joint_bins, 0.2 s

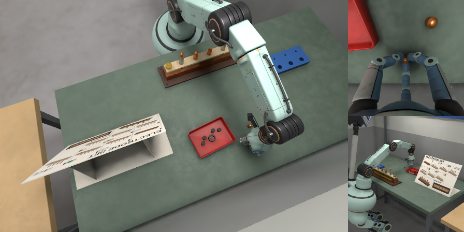R joints -14 44 53 -2 70 -56, 620 154 18, 3 1 -100, 34 94 2, 10, tips 0 -13 146, 10 6 146, -12 7 146. Torso joints 166. Base. Camera 670 -168 760, -30 4 -95, 19 98 -2

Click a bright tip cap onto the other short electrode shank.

128 123 128 128 134 128 0 128 128 128 128 128 128 128 128 128 128 128 128 128
